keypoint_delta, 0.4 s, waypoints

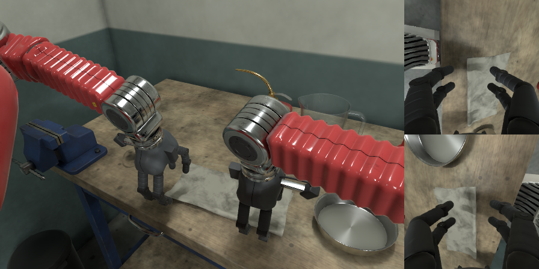R 93 439 385, 13 96 25, -43 28 -86, 66, tips 18 -41 147, 18 41 147, -18 41 147, -18 -41 147. L -98 439 479, 13 96 25, 43 -28 86, 66, tips 18 41 147, 18 -41 146, -18 -41 147, -18 41 146. Camera 508, -3 55 83, 100 6 0

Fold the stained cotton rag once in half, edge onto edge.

R504424509490512480493496485i500500500m500500500r500500500 L504424509495510488490498477t500500499i500500500m500500500r500500500
